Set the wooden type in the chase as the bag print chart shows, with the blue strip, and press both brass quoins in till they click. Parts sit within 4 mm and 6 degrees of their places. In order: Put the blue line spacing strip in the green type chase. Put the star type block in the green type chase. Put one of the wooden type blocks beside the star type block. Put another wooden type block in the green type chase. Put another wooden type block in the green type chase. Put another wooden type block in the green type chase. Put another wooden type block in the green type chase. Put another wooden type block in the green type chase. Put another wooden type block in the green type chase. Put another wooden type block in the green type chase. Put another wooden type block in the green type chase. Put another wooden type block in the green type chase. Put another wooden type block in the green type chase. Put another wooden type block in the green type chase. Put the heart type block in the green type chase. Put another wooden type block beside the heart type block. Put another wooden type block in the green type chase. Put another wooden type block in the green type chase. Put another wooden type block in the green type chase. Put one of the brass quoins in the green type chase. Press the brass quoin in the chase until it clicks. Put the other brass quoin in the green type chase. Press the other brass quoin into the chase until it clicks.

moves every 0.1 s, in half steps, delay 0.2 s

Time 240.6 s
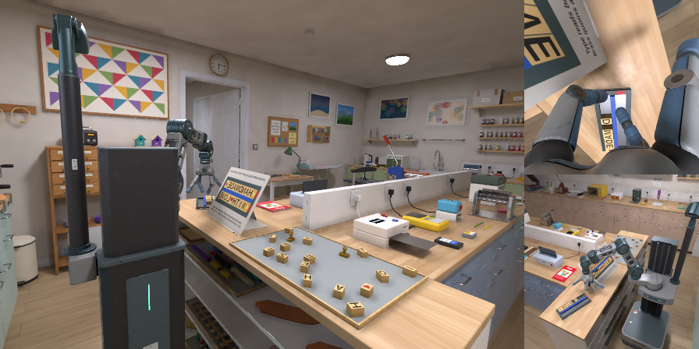C507 R420572626500600501416499554027t500478658i624500638m500523658r376500638e405488560

R520474374496468501500
R526478375
R530480376496502501500e504496387
R539484378498520500500
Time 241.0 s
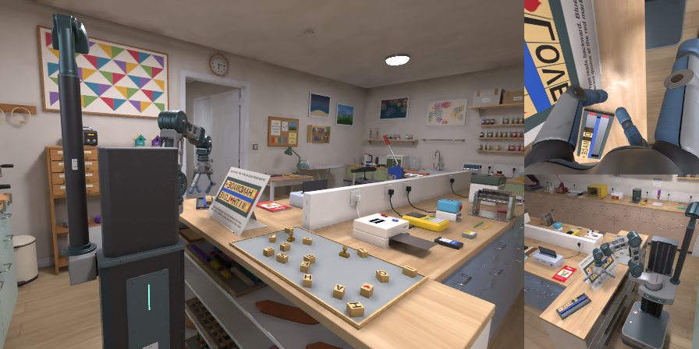C507 R423567599500600501404500529027t500478658i624500638m500523658r376500638e406481534

R547488378498532500500
R550492380498544500500
R552492382496552503500
R559494384496558503500
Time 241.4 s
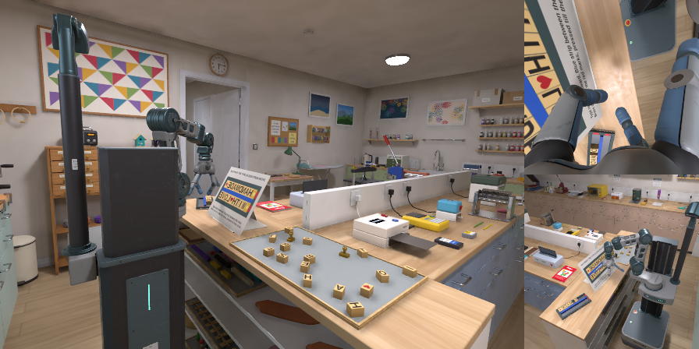C507 R432564573500600501410500543027t500478658i624500638m500523658r376500638e405482510

R561498386498562500500
R500500500500500500500
hold
hold
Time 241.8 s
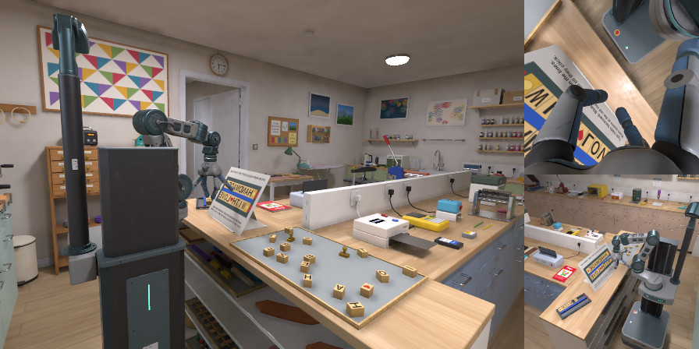C507 R442563551500600502432499574027t500478658i624500638m500523658r376500638e398485495

hold
hold
R501498504500502500500
R504494501498510500500
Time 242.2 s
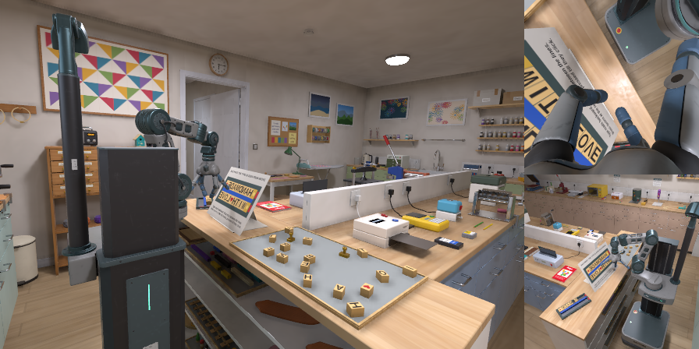C507 R439563557499600501423499564026t500478658i624500638m500523658r376500638e400484498

R511486492498520498500
R522476486498538498500
R532470477500552500500
R545472458500562500500
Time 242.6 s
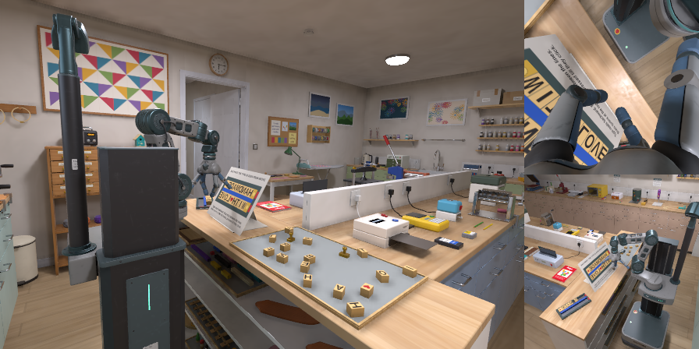C507 R440561557500600500430500571026t500478658i624500638m500523658r376500638e400484499

R554480442500566500500
R565494426500566500500
R573504414498562500500
R577512407498552498500
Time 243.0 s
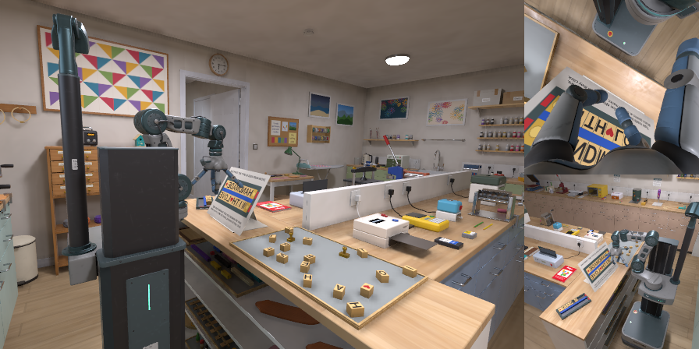C507 R450556547500600501469499595026t500478658i624500638m500523658r376500638e397484499

R577518407500544498500
R579524407500536498500
R582526408498532498500e554488495
R582526410498528498500
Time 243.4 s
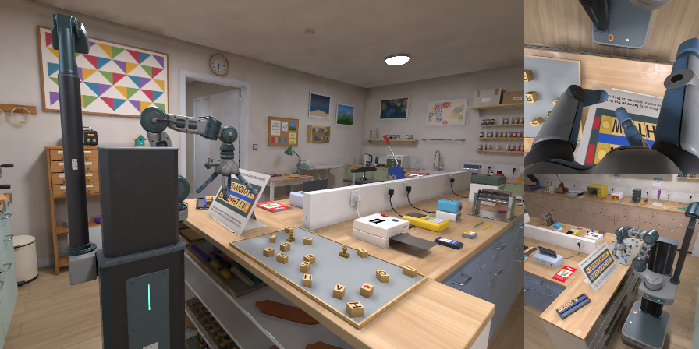C507 R466559528499600501506499600026t500478658i624500638m500523658r376500638e400483500

R580528411500526498500
R580530411500526498500
R582530410500524498500
R582528410500524498500
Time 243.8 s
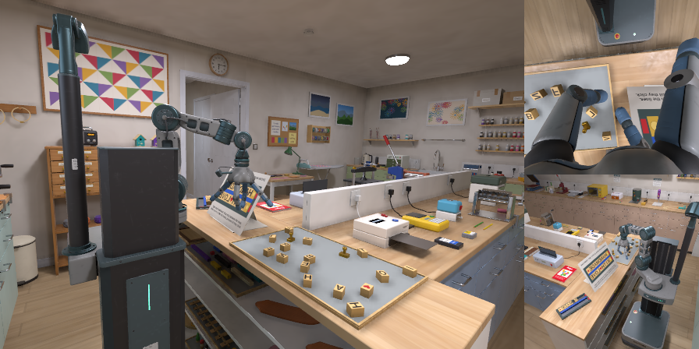C507 R483565509499600500527500596026t500478658i624500638m500523658r376500638e413481499

R582528410498524498500
R582530412498522498500
R583530414499522496500e584528481
R582530412499522496500e582536482
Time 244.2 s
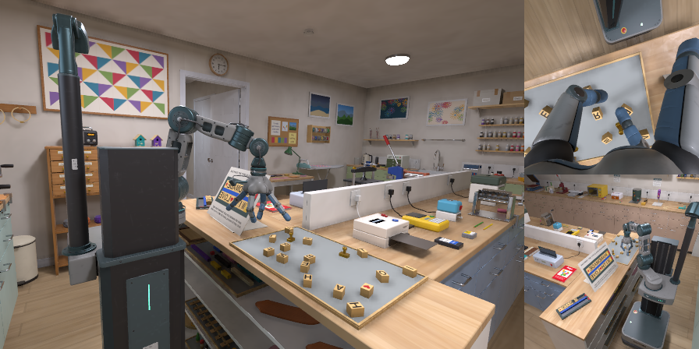C507 R500571489499600500544500590026t500478658i624500638m500523658r376500638e430482494

R578528419498522498500e579542476
R568524429498518498500e568542472
R556520442499514496500e553538479
R537514462499510496500
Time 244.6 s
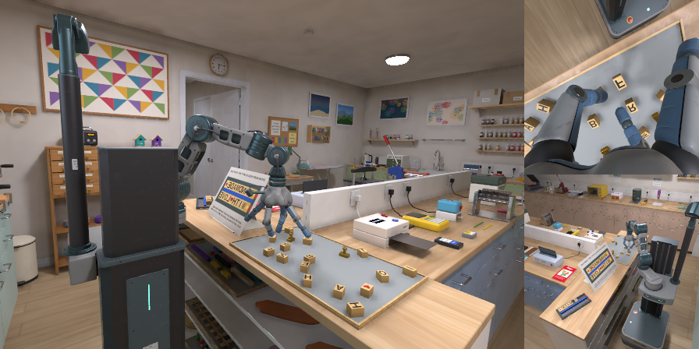C507 R516577471499600500558501581026t500478658i624500638m500523658r376500638e448490489

R523508481
R513504491498502498500
hold
hold
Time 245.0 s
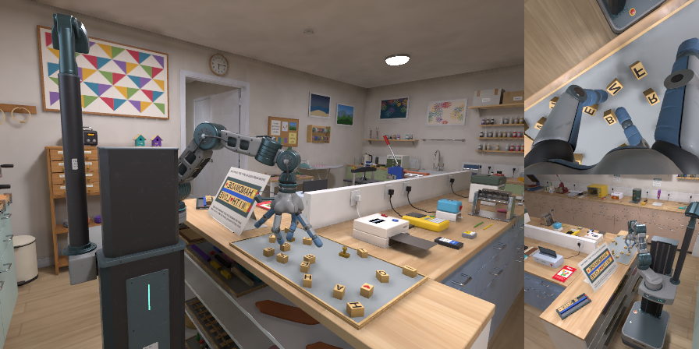C507 R523579464500600500563500577026t500478658i624500638m500523658r376500638e457496484

hold
hold
R497512505
R493526507
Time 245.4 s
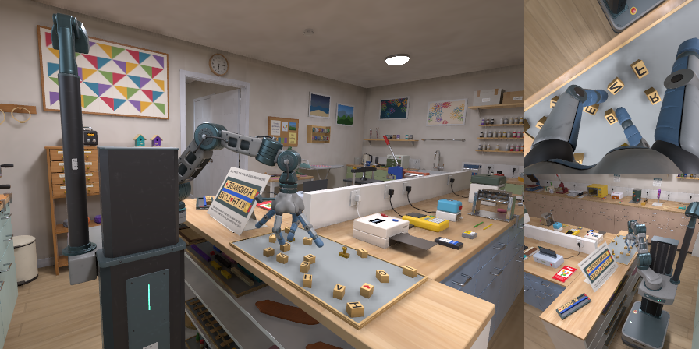C507 R524579464500600500564500577026t500478658i624500638m500523658r376500638e457496484

R490540510
R490546510
R494546509500498500500
R497540505
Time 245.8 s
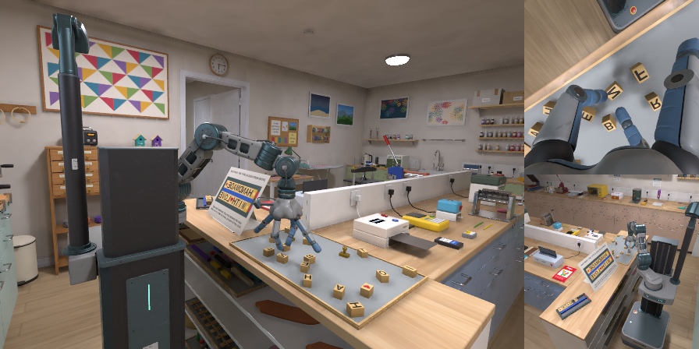C507 R522586465500600500564500577026t500478658i624500638m500523658r376500638e457496485

R498530500
R498520500
R498510500
R500504500
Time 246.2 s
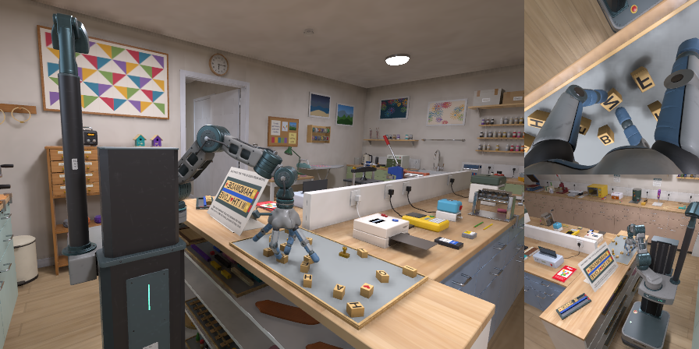C507 R522593466500600500563500578026t500478658i624500638m500523658r376500638e459498485

hold
Rt500506500m500494500
R500500500
Rt500506500m500494500
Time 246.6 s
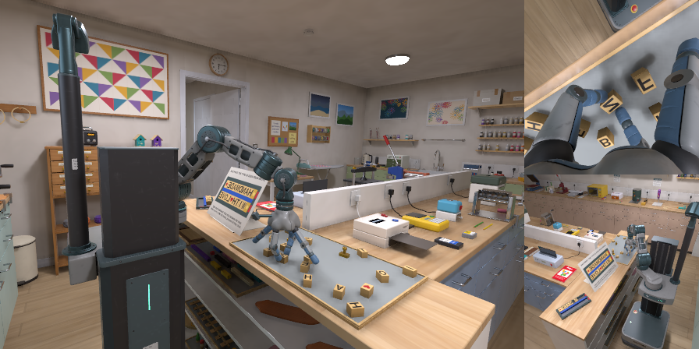C507 R522594466500600500563500578026t500478658i624500638m500523658r376500638e459498485

Rt500502498m500496498
Rt500503498i498500502m500495497r502500502
Ri496500503r504500503
Ri496500504r504500504
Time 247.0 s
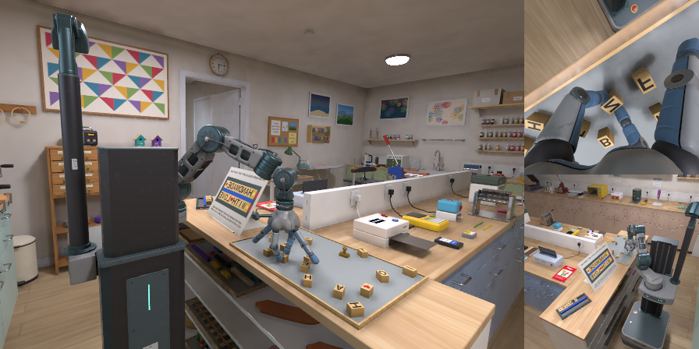C507 R522594466500600500563500578021t500481658i624500638m500520659r376500638e459498485

Ri496500503r504500503
Ri494500504r506500504
hold
R500492500i496500503r504500503
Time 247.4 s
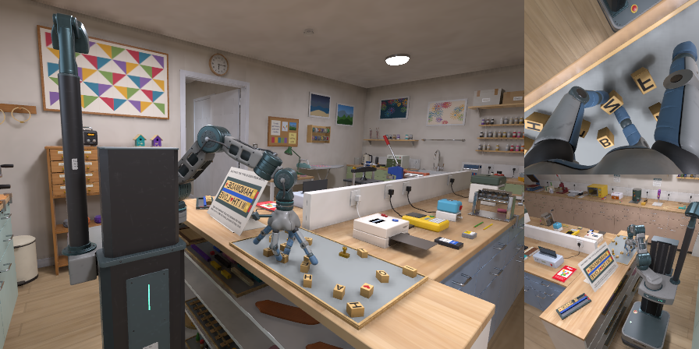C507 R522594466500600500563500578020t500481658i619500642m500520658r381500642e459498485

R500478500
R498456500
R496438503
R488436513502498500500
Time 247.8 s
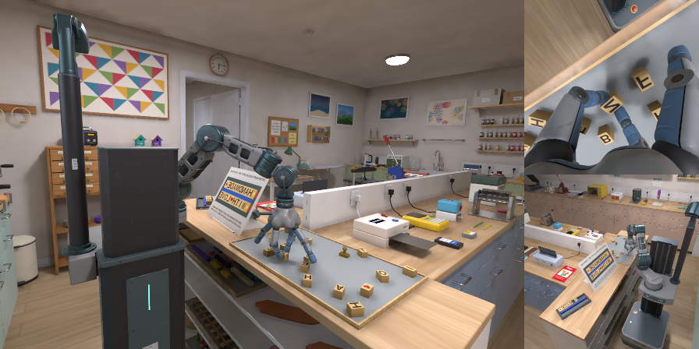C507 R522591466500600500563500578020t500481658i615500646m500520658r385500646e459498486

R473450530502494500500
R451464553500490500500
R434470576500486502500
R421474587500484502500
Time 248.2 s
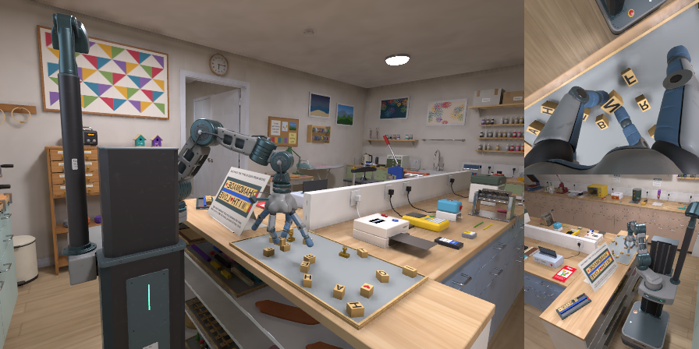C507 R518580470501600500561499579020t500481658i614500646m500520658r386500646e453493488

R416474590500482502500
R414476592500482502500e412470548
R414476592500482502500e411478542
R416476592500480502500
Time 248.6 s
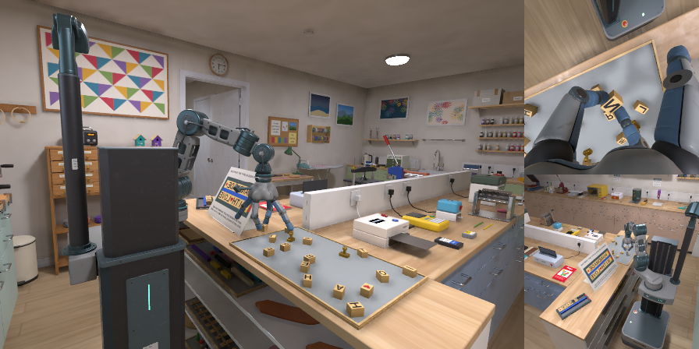C507 R501574488501600500551499586020t500481658i614500646m500520658r386500646e437484500

R415478594500480502500
R415478594500478502500
R415478594500478502500
R417480594500478502500
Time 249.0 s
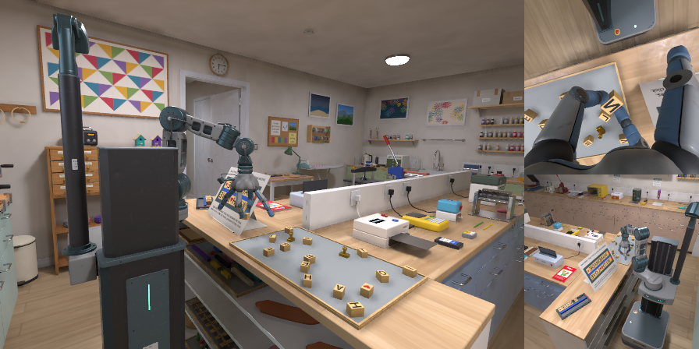C507 R484569508501600500538500592020t500481658i614500646m500520658r386500646e417481509

R417480596500476502500
R417480596500472502500
R417482596500468502500
R417484596500464502500
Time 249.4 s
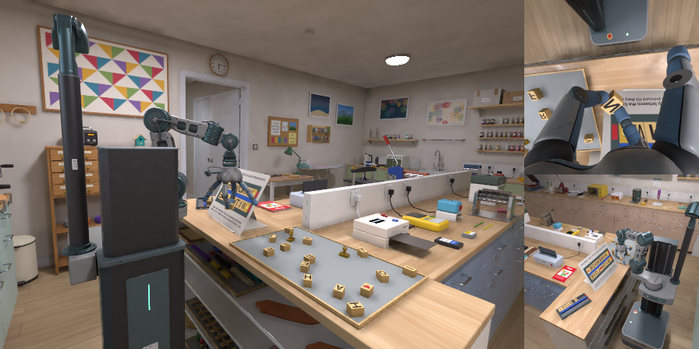C507 R466565528501600500522500598020t500481658i614500646m500520658r386500646e398482514

R419484598500460502500
R420486600500456502500e480506492
R422488601500450502500
R424490601500444502500
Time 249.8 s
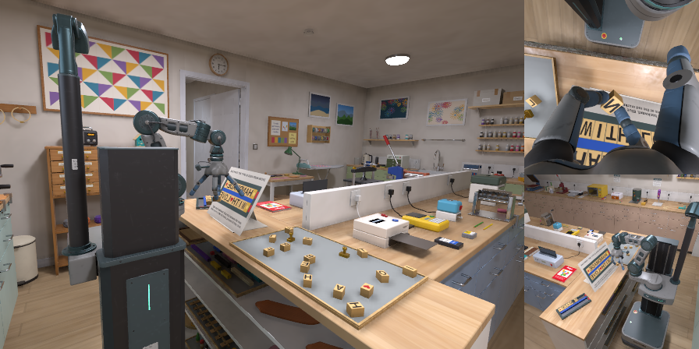C507 R449561548501600500495500600020t500481658i614500646m500520658r386500646e386484514

R424492599500436502500
R428498598500432502500
R435502594500430502500
R440506600502432502500
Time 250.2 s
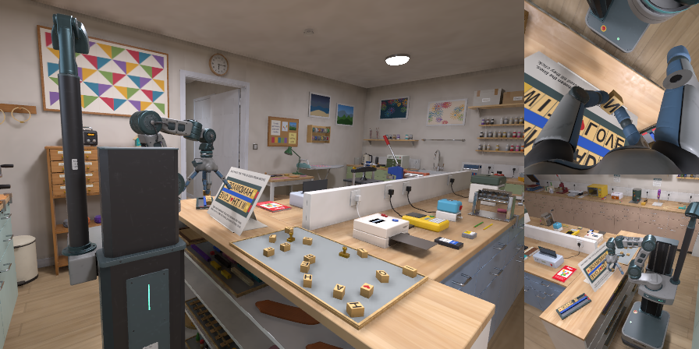C507 R433560569501600499454501589020t500481658i614500646m500520658r386500646e386484514

R446512607502438502500
R455522611502452502500
R465530613502474500500
R480536614502498500500
